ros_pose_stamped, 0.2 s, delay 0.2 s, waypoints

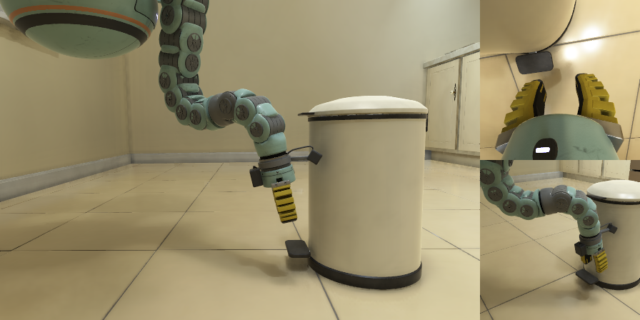R 467 -116 145, 22 0 -98, 0 -100 0, 46. Camera 391 -789 322, -3 99 -10, 100 3 -2
pose: {position: {x: 0.4669, y: -0.1155, z: 0.1451}, orientation: {x: -0.994, y: 0.000, z: -0.110, w: 0.002}}
gripper: {position: 0.0456}

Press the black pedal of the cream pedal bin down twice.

pose: {position: {x: 0.4788, y: -0.0804, z: 0.1141}, orientation: {x: -0.983, y: 0.000, z: -0.185, w: 0.001}}
gripper: {position: 0.0003}
